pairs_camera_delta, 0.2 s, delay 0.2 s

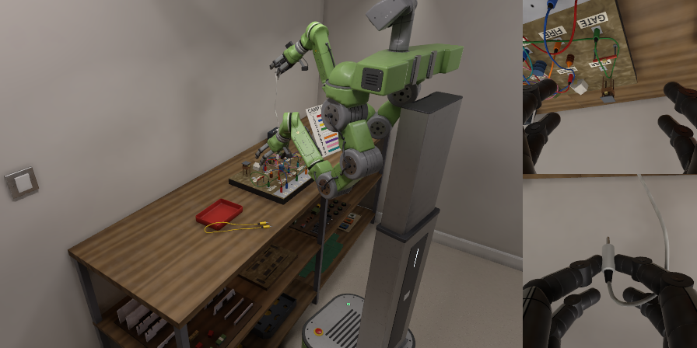R 71 -474 1657, -62 39 68, -56 38 -73, 4, tips 18 -11 146, 18 9 146, -18 21 146, -18 -18 146. L 40 -78 1646, -32 50 80, -83 26 -49, 99, tips 19 58 147, 18 -58 147, -18 -59 147, -18 58 147. Base. Camera 921, 0 -89 -47

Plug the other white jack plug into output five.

R: position x=-1 y=-29 z=-74 rotation rx=+1.9 ry=-3.2 rz=+0.8 grip=-4 thumb thumb_x=+0 thumb_y=+23 thumb_z=-13 index index_x=+0 index_y=-33 index_z=-21 middle middle_x=+0 middle_y=+0 middle_z=+0 ring ring_x=+0 ring_y=+0 ring_z=+0 | L: position x=+0 y=+0 z=+0 grip=+1 thumb thumb_x=+0 thumb_y=+0 thumb_z=-1 index index_x=+0 index_y=+0 index_z=+0 middle middle_x=+0 middle_y=+0 middle_z=+0 ring ring_x=+0 ring_y=-1 ring_z=+0 | base forward=+0 left=+0 turn_left=+0.0
